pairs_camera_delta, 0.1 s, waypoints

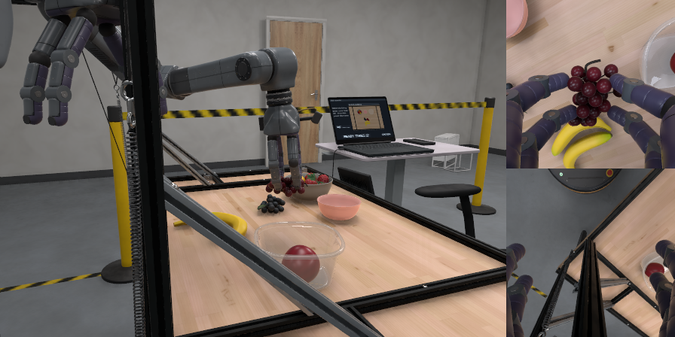R -201 -83 502, 1 98 21, 44 -19 87, 151, tips 22 -87 176, 22 87 176, -22 87 176, -22 -87 176. L 84 25 889, 13 97 23, -16 25 -96, 46, tips 23 31 176, 22 -34 176, -22 -25 175, -22 32 176. Camera 374, -1 -98 -22

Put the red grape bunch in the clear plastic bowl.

R: position x=+0 y=+0 z=+0 | L: position x=+0 y=-1 z=-41 rotation rx=-0.6 ry=-8.5 rz=-5.3 grip=-15 thumb thumb_x=+0 thumb_y=-8 thumb_z=-2 index index_x=+0 index_y=+12 index_z=-2 middle middle_x=+0 middle_y=+11 middle_z=-3 ring ring_x=+0 ring_y=-12 ring_z=-3
